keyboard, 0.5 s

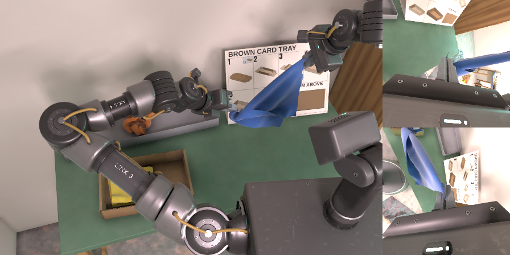R 294 710 762, -29 88 37, -19 -43 88, 2. L 102 839 718, 66 66 35, 75 -61 -26, 2. Base. Camera 1203, -2 79 61, 100 2 0

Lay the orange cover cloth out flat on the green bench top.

R> a1 r1 i1 l1 z2 L> a7 f11 s1 i7 e7 l1 z43
